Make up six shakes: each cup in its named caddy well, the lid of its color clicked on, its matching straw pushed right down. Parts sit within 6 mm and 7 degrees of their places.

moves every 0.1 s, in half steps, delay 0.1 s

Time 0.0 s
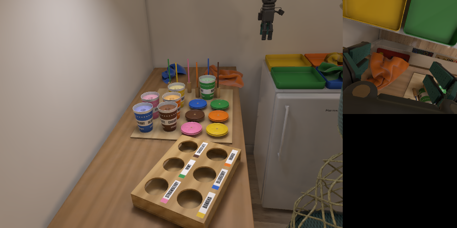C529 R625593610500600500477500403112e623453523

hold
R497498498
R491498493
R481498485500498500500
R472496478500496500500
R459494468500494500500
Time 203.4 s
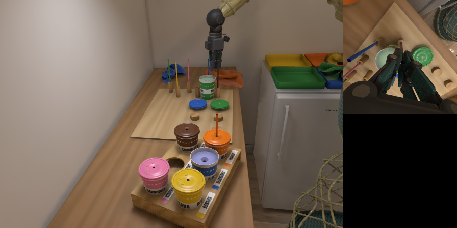C529 R547611561500600500526500403005e648495589

R500480500
R500472497
R500464497e514492498
R501456498e518492499
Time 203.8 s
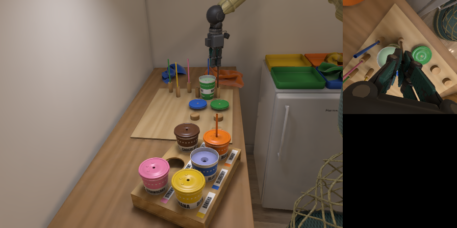C529 R547606561500600500526500403005e650493589

R501446498e521488496
R500438500e523482493
R500426500e525480491
R500418497e524478488
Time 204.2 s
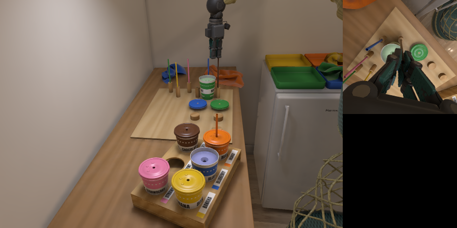C529 R547592561500600500526500403005e656490588

R500412497e524476488
R498412496e521476486
R490418477e504470478
R483430454e486466469
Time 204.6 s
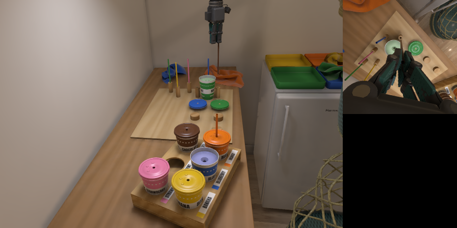C529 R546574559499600500526500403005e660484584

R473458431e465464463
R467484416e451468462
R465498412e445470460
R466500410e446474458
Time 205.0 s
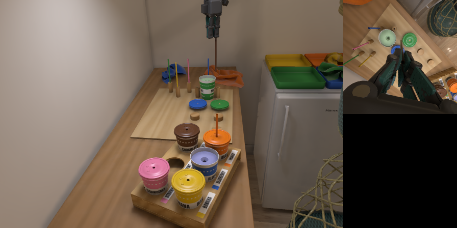C529 R540568543500600501526501403005e650476575

R466500410e445476457
R464500409e443478456
R464500409e444480454
R465500412e446482453
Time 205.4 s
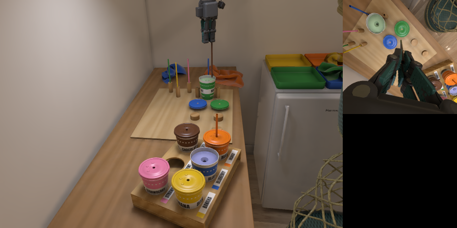C529 R533568526500600501526501403005e641472568

R465500412e444484451
R465500412e445486450
R466500410e446488446
R466498410e447488444
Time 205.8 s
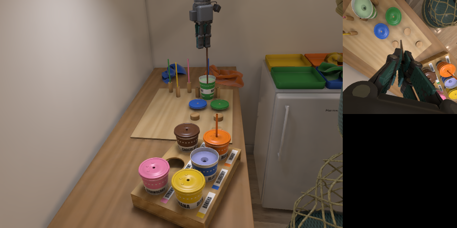C529 R524568504500600501526500403005e625467553

R466500410e447490444
R466500410e447494444
R465502412e449498442
R463500413e450498441
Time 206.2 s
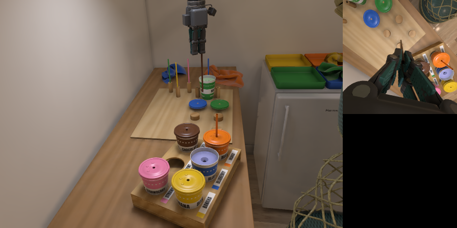C529 R517568485500600500525500403005e613466540

R463500413e451500439
R466502413e453502440
R466502413e454506439
R466500413e457506438
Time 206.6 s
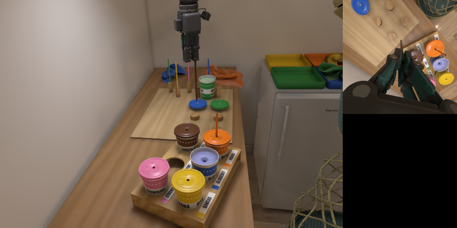C529 R509568466500600500526500403005e603466526

R468500417e459508438
R472502422e463510443
R474504432e466512449
R477508442e470512457
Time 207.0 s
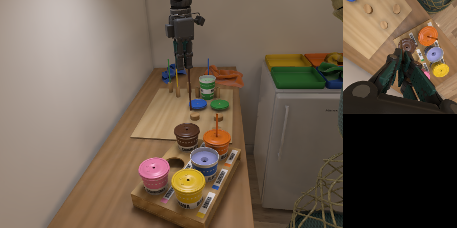C529 R502568449500600500526500403005e594468513

R481516452
R487522462
R490526477
R497526490
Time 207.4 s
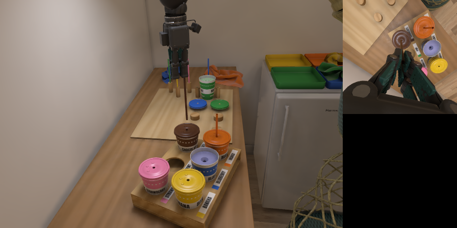C529 R499573440500600500526500403005e589471506

R500520497
R500512500
hold
hold
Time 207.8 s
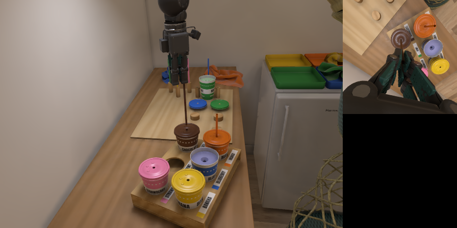C529 R499576440500600500526500403005e588472506

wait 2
R501502498
R501506498
R501508498
R498508499
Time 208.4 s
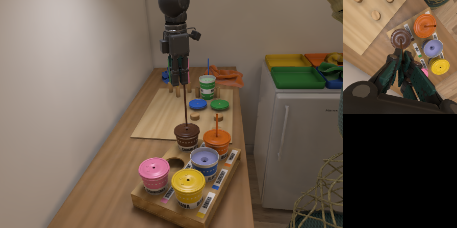C529 R499577440500600500526500403005e588472506

R498508499
R500508500
R503508500
R501508498
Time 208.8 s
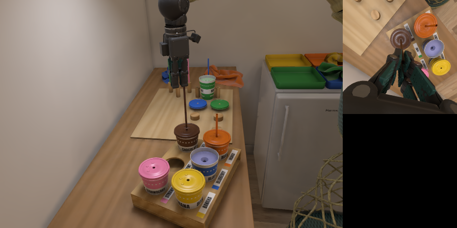C529 R499579440500600500526500403005e587473506

R500508500
R500506500
R500506500
R500506500
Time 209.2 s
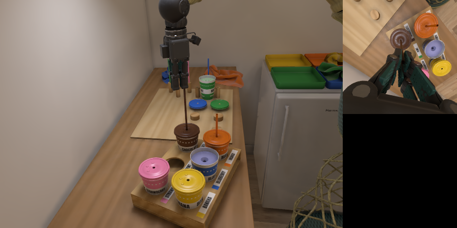C529 R499580440500600500526500403005e587473505

R500506500
R500508500
R501508498
R501508498
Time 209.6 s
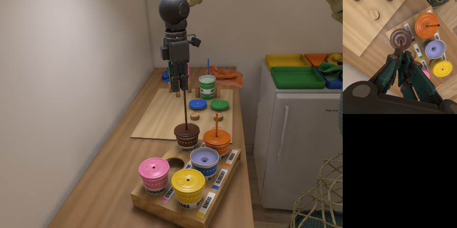C529 R499582440500600500526500403005e586473505

R500508500
R500510500e494508505
R500512500
R500512500
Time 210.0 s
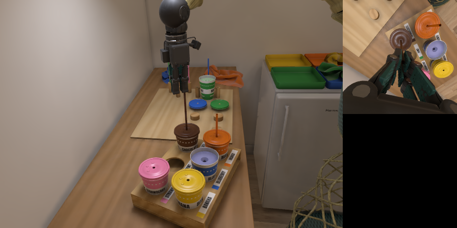C529 R499585440500600500526500403005e585475506

R501510498
R501510498
R500510500
R500512500
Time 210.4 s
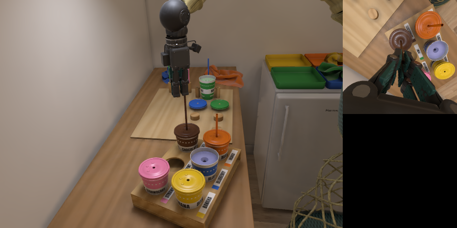C529 R499587440500600500526500403005e584475505

R500512500
R500510500
R500510500
R501512498
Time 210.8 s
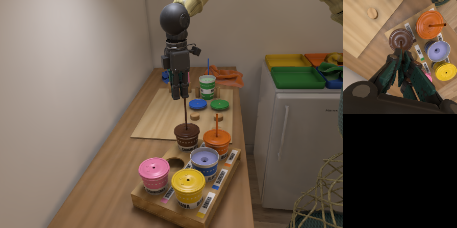C529 R499589440500600500526500403005e583476505

R501512498
R500510500
R500510500
R500512500
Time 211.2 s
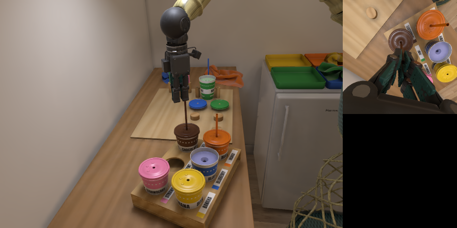C529 R499592440500600500526500403005e582477505

R500512500
R500510500
R500510500
R500510500
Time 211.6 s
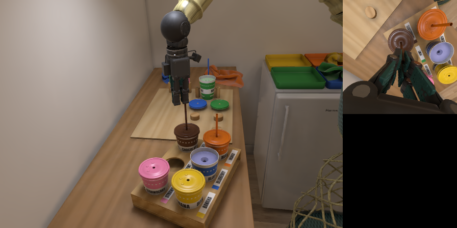C529 R499595440500600500526500403005e582478504

R500510500
R503512500
R503512500
R500510500
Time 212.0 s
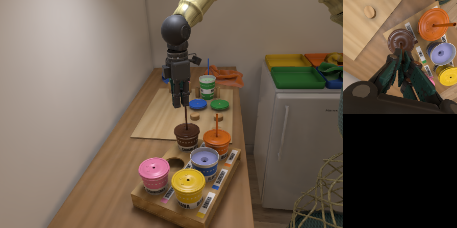C529 R499597440500600500526500403005e581479504

R500510500e494508505
R501512498
R501512498
R500510500
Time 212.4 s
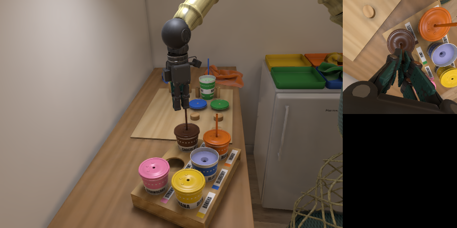C529 R499600440500600500526500403005e580480504

R500510500
R500512500
R500512500
R501510498
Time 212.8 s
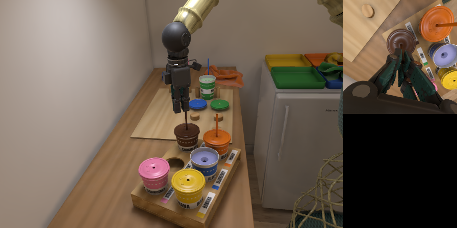C529 R499602440500600500526500403005e579481504

R501510498
R501510498
R500510500
R500510500
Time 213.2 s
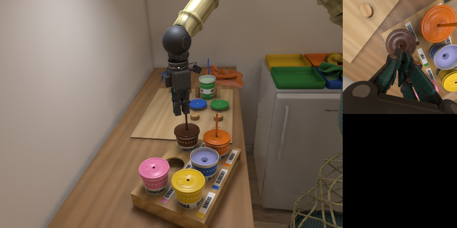C529 R499604440500600500526500403005e578482503

R500512500
R500512500
R500510500
R500510500
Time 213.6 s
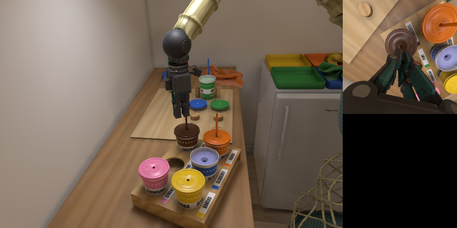C529 R499607440500600500526500403005e577483503

R500512500
R500512500
R500510500
R500500500
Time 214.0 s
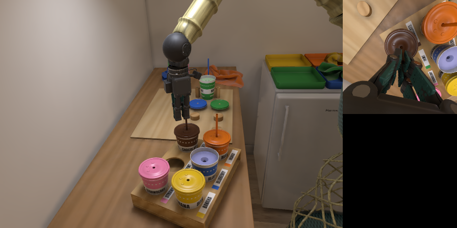C529 R499609440500600500526500403005e576484502

hold
R500500500
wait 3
R500500500500500500528
hold
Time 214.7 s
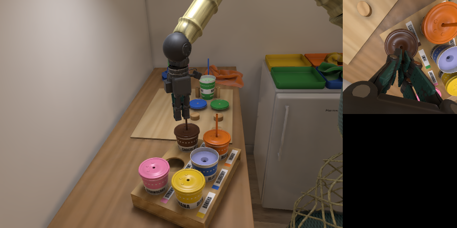C529 R499609440500600500526500403005e576483502

hold
hold
hold
hold
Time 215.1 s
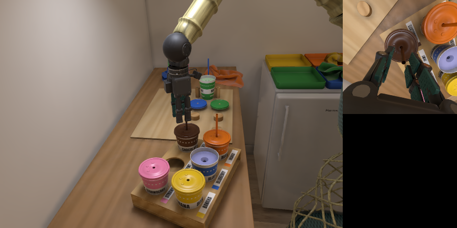C529 R499609440500600500526500403034e576483502

R501494498
R501486498
R500474500
R500462500
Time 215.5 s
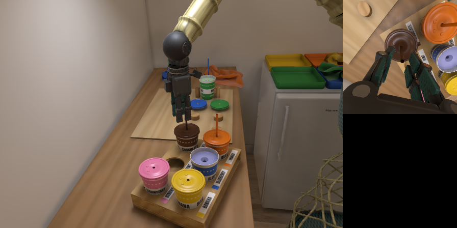C529 R499607440500600500526500403034e578482502

R502450501
R502442507500504500504
R509444527500514500500e530472523
R516454551500522500509
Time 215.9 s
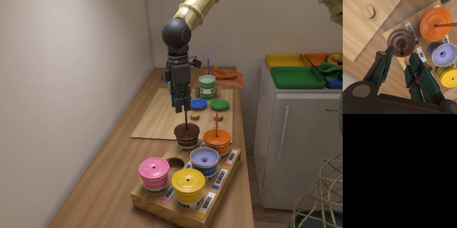C529 R499596441499600500523500403037e583476505

R522470570500530500500
R523486578501534498505
R523496578501534498500e536478535
R524500577500534500505
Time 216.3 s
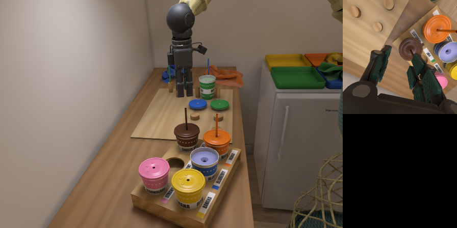C529 R503590454499600500504500400048e590471511

R524500580500536500500
R524498580501536498505
R524498577501534498500e535482530
R524498577500534500505e534484531
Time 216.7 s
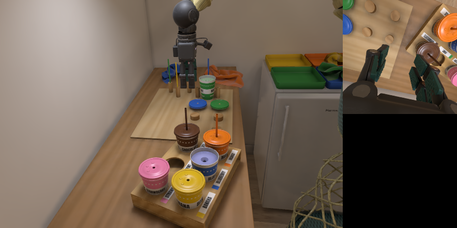C529 R509590474500600500474500404058e600465519

R526500581500534500500e535484527
R524498580501534498505e533484523
R524498577501534498500e532486520
R523498578500536500505e532486520
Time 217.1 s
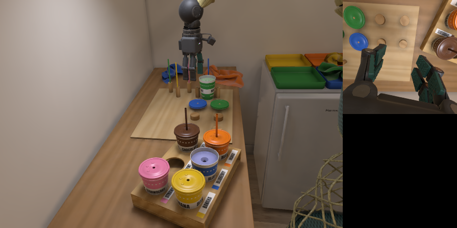C529 R515590491500600500450500414068e608462525

R526502578500536500500e531488519
R526500581501534498505e531488519
R524500580503534500500e529490518
R524498577503534500505
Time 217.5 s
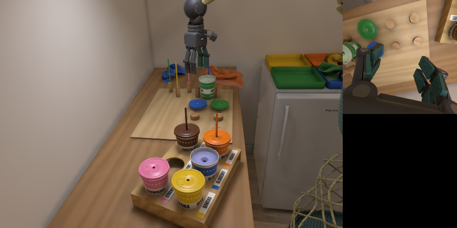C529 R520591507500600499431499428077e613460529

R524498577501534498500
R521498580500534500505
R521500580500534500500
R524500580501536498506e523496516
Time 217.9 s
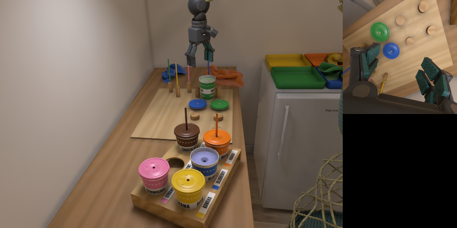C529 R525590526500600499413499451087e620458534

R526500578503536500500e522496514
R524500577503534500505
R524500577501534498500
R523502578500534500505
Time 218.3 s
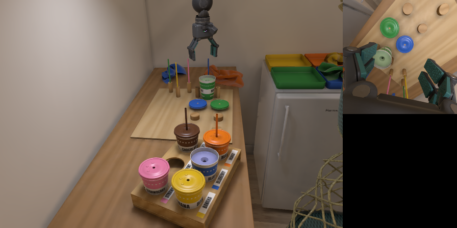C529 R531590544500600500403500476098e625458537

R524508580500534500500e512504517
R524518574501532498500e504508518
R517544553503524500500e485516516
R510568530502516501500
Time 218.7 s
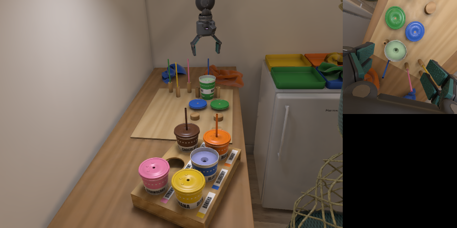C529 R535592559500600499400500499102e627459541

R505574514
R500564503501502498505
R501552498
R500540497
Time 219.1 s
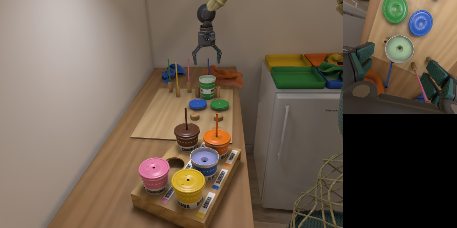C529 R537609563501600500400501506102e617465543

R501526498
R501516498502498501505
R500506500502500501505
R500500500500500500500
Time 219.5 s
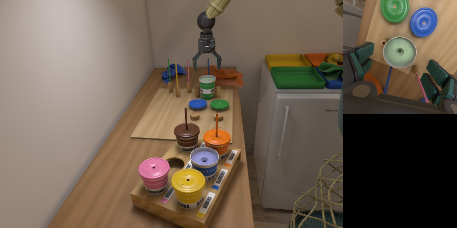C529 R537614563500600500400500506106e615467544

R501500498499500502497
hold
R500500500500500500500
hold
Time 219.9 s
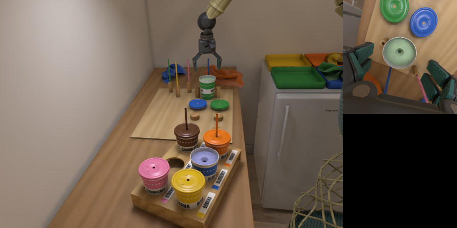C529 R537614563500600500400500506104e615467544

hold
hold
hold
R501500498
R501504498
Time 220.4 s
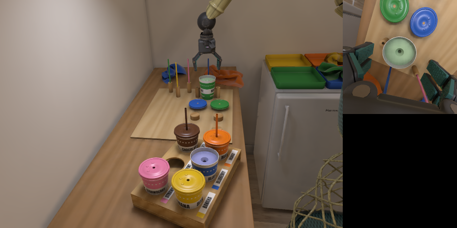C529 R537614563500600500400500506104e615467544

R503508500
R503510500
R501510498
R501510498
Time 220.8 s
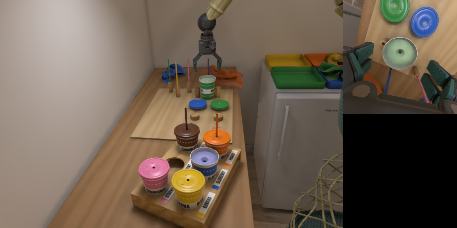C529 R537616563500600500400500506104e614468544

R501510498e497508508
R500510500
R500510500
R500510500
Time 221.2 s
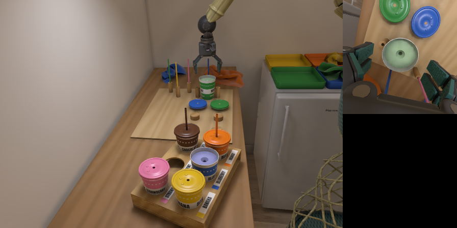C529 R537619563500600500400500506104e613469545

R500510497
R500510497
R500510500
R500510500
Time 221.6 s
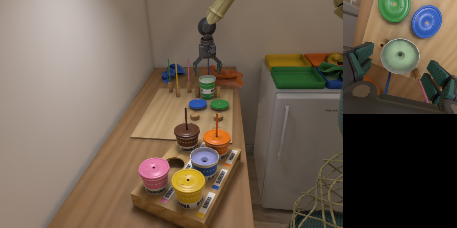C529 R537621563500600500400500506104e612470545

R501510498
R501510498
R501510498
R500510500
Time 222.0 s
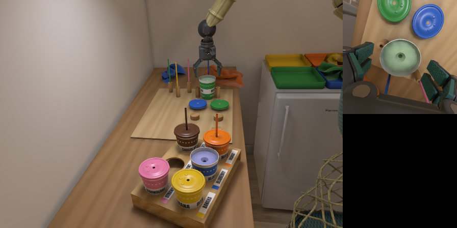C529 R537623563500600500400500506104e610471546

R500510500
R500510500
R500510500
R498510499
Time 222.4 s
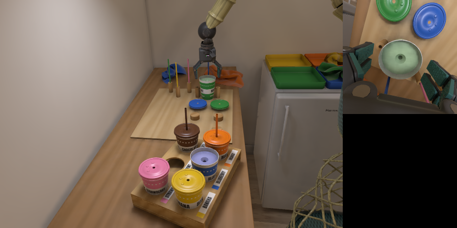C529 R537626563500600500400500506104e609473546

R500510497
R501510498
R501510498
R500510500
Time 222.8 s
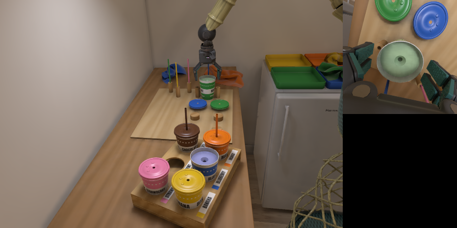C529 R537628563500600500400500506104e607474546

R500508500
R500508500
R501510498
R501512498
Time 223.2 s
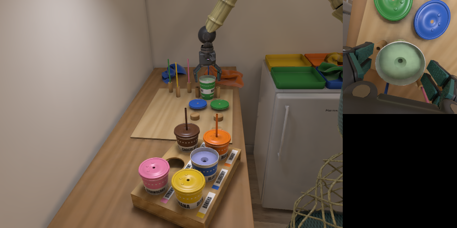C529 R537630563500600500400500506104e606475547

R500508500
hold
hold
R500500497
